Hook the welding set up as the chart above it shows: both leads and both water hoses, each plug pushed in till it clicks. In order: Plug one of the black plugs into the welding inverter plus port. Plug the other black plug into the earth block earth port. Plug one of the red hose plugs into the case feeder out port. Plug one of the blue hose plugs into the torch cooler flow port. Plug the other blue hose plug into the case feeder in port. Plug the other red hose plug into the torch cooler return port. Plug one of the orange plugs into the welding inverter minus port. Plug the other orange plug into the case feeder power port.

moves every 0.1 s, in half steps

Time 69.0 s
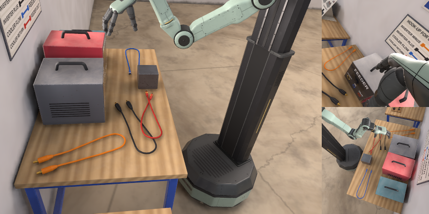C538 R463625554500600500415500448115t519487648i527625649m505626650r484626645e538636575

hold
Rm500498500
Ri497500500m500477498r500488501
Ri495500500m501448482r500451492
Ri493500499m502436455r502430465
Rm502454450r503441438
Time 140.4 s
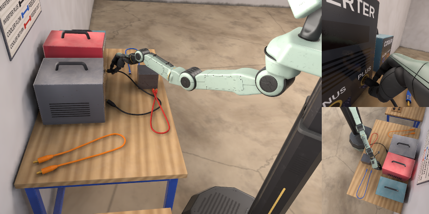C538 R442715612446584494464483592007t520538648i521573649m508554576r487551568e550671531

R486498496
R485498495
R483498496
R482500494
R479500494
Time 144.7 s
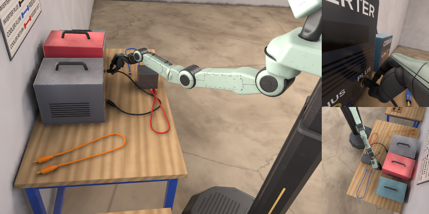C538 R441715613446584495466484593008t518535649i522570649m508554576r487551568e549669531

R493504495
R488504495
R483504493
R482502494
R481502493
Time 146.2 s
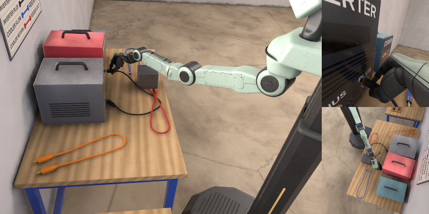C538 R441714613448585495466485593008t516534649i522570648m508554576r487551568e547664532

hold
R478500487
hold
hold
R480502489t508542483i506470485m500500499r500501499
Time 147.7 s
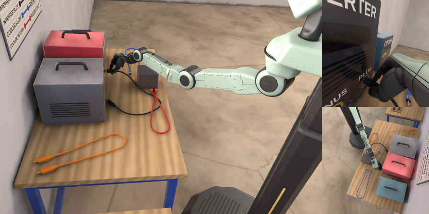C538 R441714612448585495466485593008t519536649i521573649m508554575r486552567e549669531

R499500498
R499500498t502517495
hold
R497500497
Rt502518495i502487496
R493500498i502486496
R490500498t502519494
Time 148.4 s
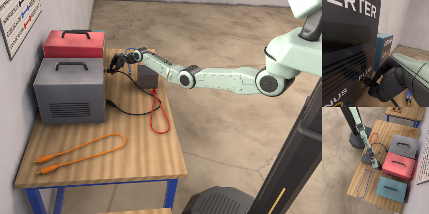C538 R441714612448585494466485593008t519536649i521573649m508554575r486552567e549668531

R489498496501498502500
R486498496
hold
R488500495
R485500495
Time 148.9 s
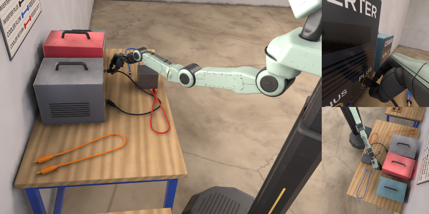C538 R441714612447585495465484593008t517536649i521573649m508554575r486552567e548667531

R483500493
hold
R486500493
hold
R483500493500498500500
R485500495
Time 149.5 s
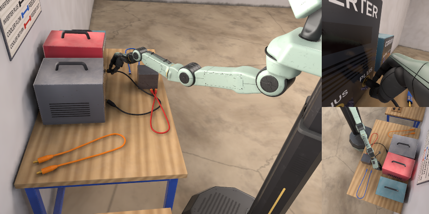C538 R440714612448585495465485593009t515536649i521573649m508554575r486552567e547665532

R486500493500500500500
R488500495
hold
hold
R493500495
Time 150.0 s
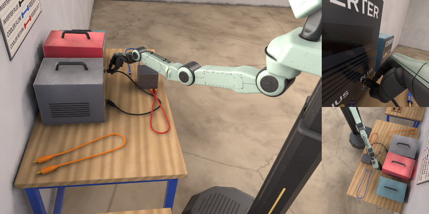C538 R440714612448585495466485593008t515536649i521573649m508554575r486552567e547664532

R498500494
R500502497
R503502497
hold
Rt503518495i503485495
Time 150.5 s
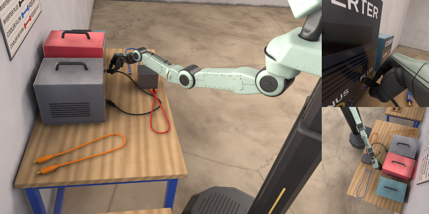C538 R440714611448585495466484593008t518537649i521574649m508554575r486552567e548668531

hold
R500500500
hold
R499500498
Rt501518495
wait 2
R502500499
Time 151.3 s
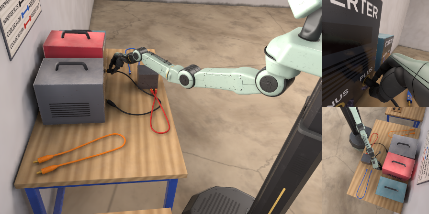C538 R441714611448585495466485593008t518537649i522574649m508554575r486552567e548668531

R503502500
R506502500
R506500500
hold
Rt499517495i502483494
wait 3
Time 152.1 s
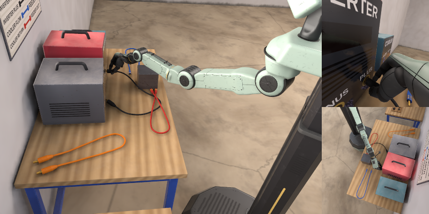C538 R441714611447585495465484593008t518537649i521574650m508554575r486552567e549669531

Rt499509498i501491498
R503500500t501500500i501500500
Rt500499500i500501500
hold
Rt499500500i499500500
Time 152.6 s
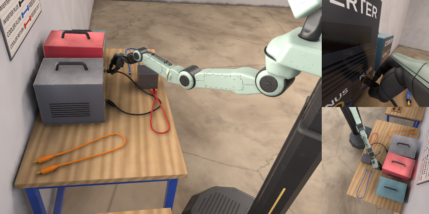C538 R441714611448585495465485593011t519535649i521576650m508554575r486552567e549669531

R500500500t500499500i500501500
Rt499496500i499504500
Rt499495499i499505499
R500500500i500503500m500500501r500499501
R503500500500504503500t501498500i500501500m500499507r500498506
R503502500500510506500t501500500m500498510
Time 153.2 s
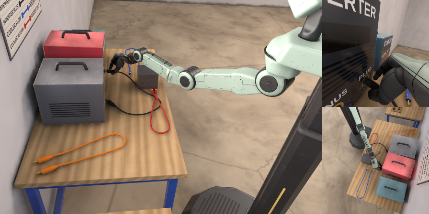C538 R441714612446584496468484593018t518530649i521581650m508553579r487550570e549670530

R504506499500514506500m500498509r500499506
R504504499500518506500i499501500m500500507r500499506
R504506499500518506500t501500500m500500503r500499506
R504506499501516507500m499500503r500499505
R504506499501516504500m499500502
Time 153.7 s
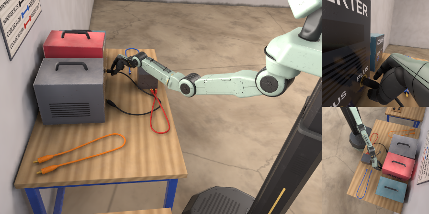C538 R443716612442581504484483597017t519530648i520582650m508552588r487549579e550677526

R502504499501514504500
R502504499501510504500m500501501
hold
R500500500500502500500
hold
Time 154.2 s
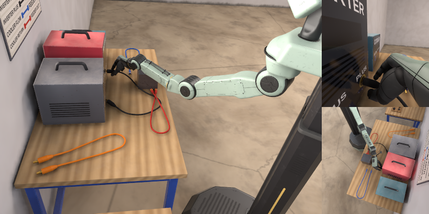C538 R443716612440580508491483598018t519530648i520582650m508552589r487549580e550679524

hold
Rt500503500i500498500
Rt500504500i500496500
Rt500504500
Rt500504500i501496500
Rt500504500i501496500
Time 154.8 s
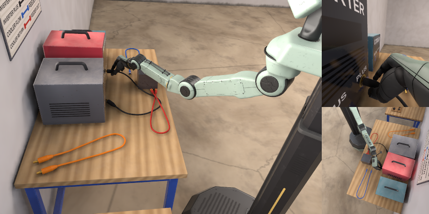C538 R443716612440580508491482598011t520535649i521578650m508552590r487549580e550679524

Rt500501500i500496500
Rt500498500i500496500
Ri500496500
Rt500501500i500499500
Rt501515496i502488496m500500498r500500498
R500500500t502528491i504476490m500499496r500500496
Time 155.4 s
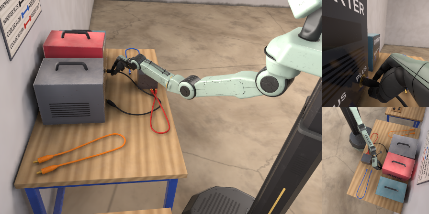C538 R443716612440580509491482598008t520535649i521573650m508553589r487549579e550679524

Rt502523493i503479492
Rt502523493i504479492m500500496r500500496
Rt503527491i505475490m500500496r500500497
Rt503531488i505472487m500500496r500500497
Rt504534486i505468485m500500496r500501497
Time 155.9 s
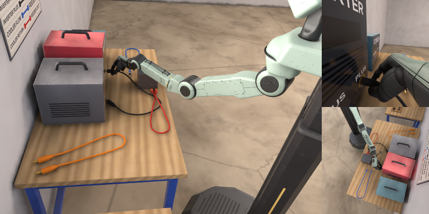C538 R443717612440580509491483598005t521538648i526572650m508552582r487549573e550679524

Rt503537484i503464482m500500496r500501497
Rt504538483i504464482m500500496r500501497
Rm500500497r500501497
Rm500501497r500501497
hold
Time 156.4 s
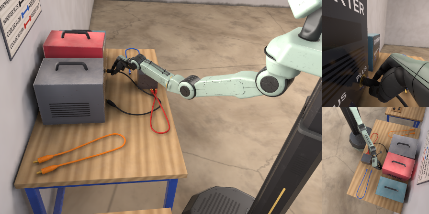C538 R443716612440580509491483598005t519538648i522572649m508553577r487551568e550679524

R497498500
R492498499
R487500498
R482500497
R479498497
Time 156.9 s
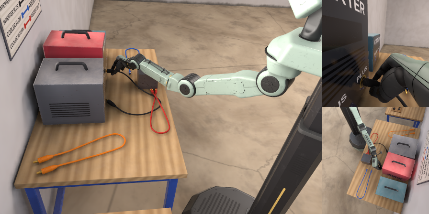C538 R442716612441580509491483598005t517538648i521572649m508553576r487551568e549677524

R476498494
R472500492
R471500491
R471500488
R471500488
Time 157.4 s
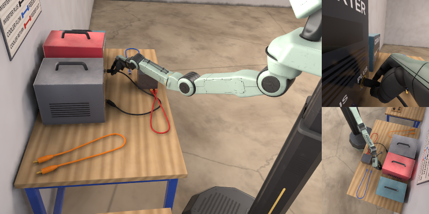C538 R441716612441580509492483598005t515538648i521572649m508553576r487551568e548675525

R468500488
R474500488
R471500488
hold
R468500488500498503500
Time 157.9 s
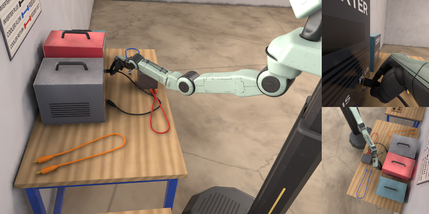C538 R440716612441580509492483598005t514538648i521572649m508553576r487551568e547674524

hold
R468498488
hold
hold
R471498488501498502500
hold
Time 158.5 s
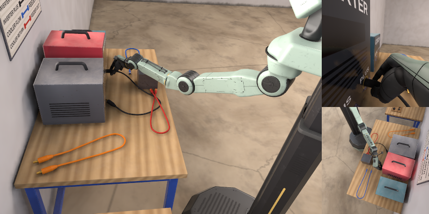C538 R440716612441580510494483598005t513538647i521572649m508553576r487551568e546673524

hold
Rt511536485i507466484m500501500r500501500
R475500490t509530489i505471488
R481500490t509527491i505475490
R485500489t509525492i504477491
R491498489t508523493i501478491
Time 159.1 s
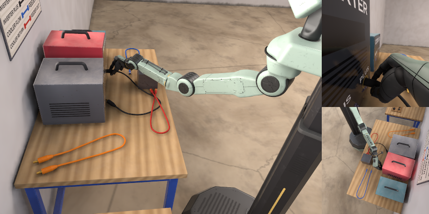C538 R440716611441580510493483598006t514539647i523573650m508554576r487552568e547675524

R495498491t507521494i500479492
R502500493t508520494i503479492
R507500496500500500500t508519494
R510500499t507518494i503479493
R511500501i503480493
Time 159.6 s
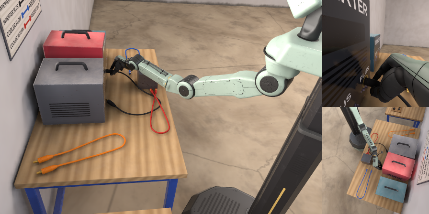C538 R441716611440580510493482598006t515539648i521574650m508554576r487552568e548678523

hold
R510500502t505518495
R508498503
hold
R507498502
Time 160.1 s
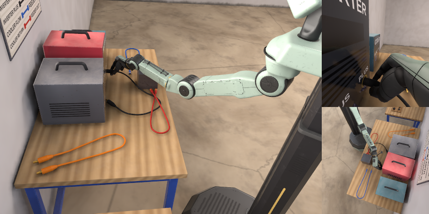C538 R441716611440580510493483598006t517538648i521573650m508554576r487552568e549678523

hold
R506498500
R504498499t503515495i503485495
R503498500t501506499i501494499
R500498500t500499500i499500500
Ri499501500
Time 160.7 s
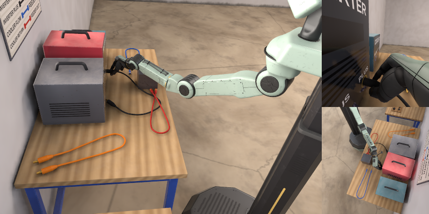C538 R441716611441580510493483598009t517536649i521574650m508554576r487552568e548677523

hold
Rt501500500i500501500
Rt501498500i500503500
Rt501494500i499507500m500500502r500499503
Rt502489500i499509500m500501505r500498507
Rt501492500i499508500m500499505r500497508
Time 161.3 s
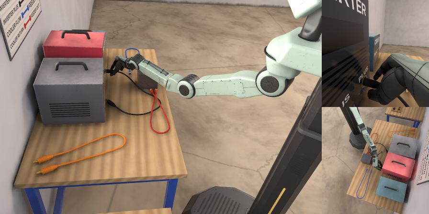C538 R441716611441580510493483598022t519528649i520583650m508554579r487550572e548677523

Rm500498509r500498507
Rm500499507r500499505
R503490497i500501500m500501504
R509472495t501499500i500501500m500500503r500500502
R516454488498502501500t501499500i500502500m500500502
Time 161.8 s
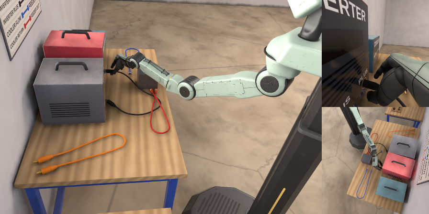C538 R442712610440580510493483598025t519525649i520587650m508553588r487548579e549679523

R524440476496506501500
R528436462493510501500t500499500m500500502
R531442450491516502500
R533450440489520502500
R536458429487520503500
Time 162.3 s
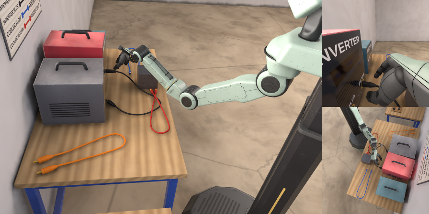C538 R450697599440579512506490599027t520524649i520589650m508552590r487548579e552688516

R538466425487520503500
R534476420489520502500
R527484427490516501500
R520492441492512499500
R514498461494508500500
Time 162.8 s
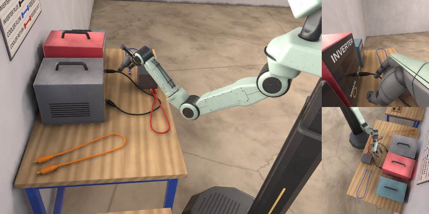C538 R459690579439578515523499597027t520524649i520589650m508552590r487548579e553696505

R507500483
hold
hold
hold
R500512482500502500500
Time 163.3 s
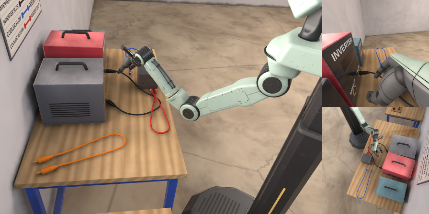C538 R460691577440578515524500597027t520524649i520589650m508552590r487548579e553696504

R500524460501506502500
R499534438503512503500
R497540423501514504500i500499500
R496546416501516504500
R499548416501516504500
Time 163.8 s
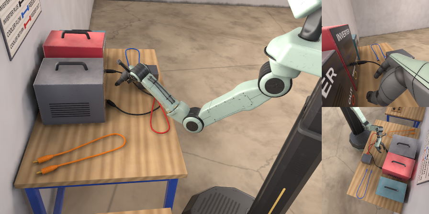C538 R460700560439576522535500594027t520524649i520588650m508552590r487548579e556704492

R502544422501514502500
R499538432501512502500
R498532446500510503500
R499526462498506501500
R499512480500502500500
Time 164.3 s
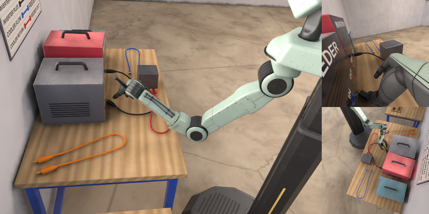C538 R460710543440574530545500590027t520524649i520588650m508552590r487548579e558708481

hold
hold
hold
R493502501
R484506503500502500500t500501500
R477512504500504500500
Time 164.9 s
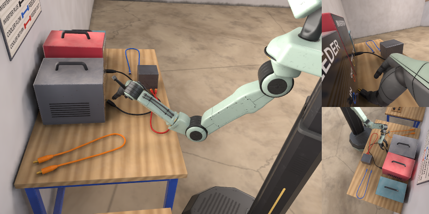C538 R458711543441575530545500589027t520524649i520588650m508552590r487548579e557708481

R474514504500504500500
R476518502500504500500
R479518500500504500500i500499500
R484520500500504500500
R489522502500504500500
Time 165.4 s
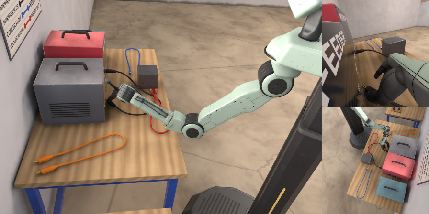C538 R452716544442575533549500587026t520525649i520587650m508552590r487548579e553704481

R493524501
R497526500500502500500
R501528502
R501528502t500501500i500499500
R501526502
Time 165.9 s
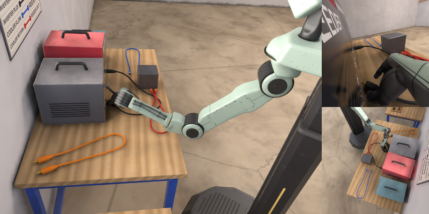C538 R451724544443575534550499586025t520525649i520587650m508552590r487548579e553704481

R500522500i500498500
R500518500t500503500i500496500m500500499
R500512500t500501500i500499500m499500500
hold
Ri499501500
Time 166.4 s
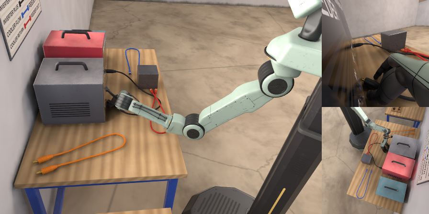C538 R451727544442574534550500586022t520527649i520585650m508552589r487548579e554705481

hold
Rt498500500
R500504500t499501500i500498500
Rt499503499i500496499
Rt500511498i501488497m501500497r500500498
Rt500518496i502482495m501500496r500500496
Rt500518496i502483496m500500496
Rt500511498i502490498m500500496r500500496
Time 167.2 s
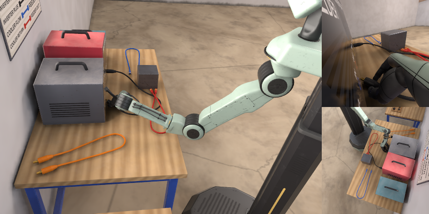C538 R451728544442575534550500586008t521536647i521574648m508552586r487548576e554705481

Rt500512497i502489497m500500496r500500497
Rt500513496i502488496m500500496r500500497
Rt500515496i502485496m500500496r500501497
Rm500500496r500501497
hold
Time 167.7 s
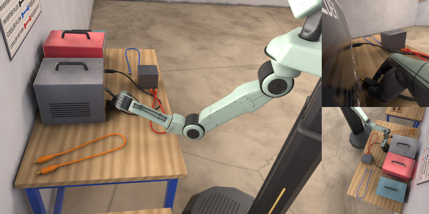C538 R451728544443575534550500586007t521537647i521574649m508553580r487549572e554705481

R500498500t500516496i503484495m500501497r500501497
R509484495
R518462493500498503500
R524434495502494506500t501509498i501489497m500501499r500502499
R526414499504492507500t501504499i500495498m500501499
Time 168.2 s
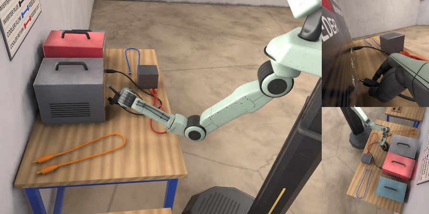C538 R454719543440573533549500587008t520537648i522574649m508554576r487551568e557707480

R522410507504492507500t501507498i500493498
R516408513504492507500t502509497i501491497
R510406515503490510500t502512497i502489497
R510404515505490512500t502513496i502487496
R510406515506490510500t502515496i502485495
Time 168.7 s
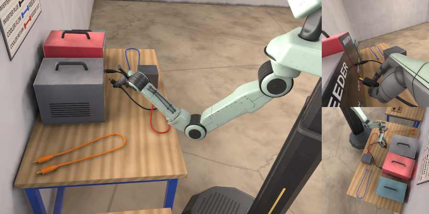C538 R458693546431566530540501591008t520537648i522574649m508554576r487552568e557707483

R507406515505490509500t502516496i502484495
R509408516503490510500t503517495i503483494
R513410521505490512500
R514414522505490512500t503517495
R514418522503490510500
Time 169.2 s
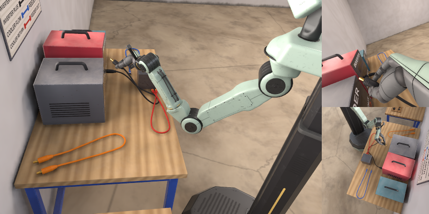C538 R461670550423559526532500595008t520537648i522573649m508554576r487552568e553702489

R513424531502488509500
R514428541502488509500
R515434551502490509500
R513436558502488509500
R512436566502488509500
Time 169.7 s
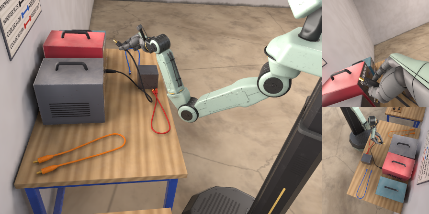C538 R464647563416551517520500598007t520537648i522573649m508554576r487552568e550695502

R511438575501488510500
R509442584501488510500t505517495
R509446590502488509500
R508452586501490507500
R507460579501492507500
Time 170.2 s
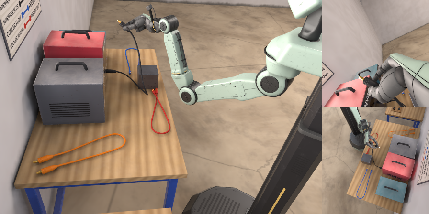C538 R466632585410544508509500600008t521537648i522573649m508554576r487552568e552683522

R504468563501494507500
R502478546501496504500
R501490523
R501498507501500502500
R500500500
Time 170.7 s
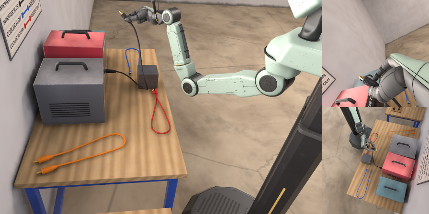C538 R467626596409541504505500600008t522537648i522573649m508554576r487552568e554678529

hold
R498496501
R495482512
R488462526500498503500
R484442543500498506500
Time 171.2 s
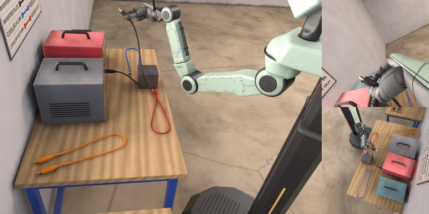C538 R465622599408539504504500600008t522537648i522573649m508554576r487552568e553674532

R482430555500498506500
R481426558500498506500
R486428557501498507500
R492430555501500507500
R497434555501500507500
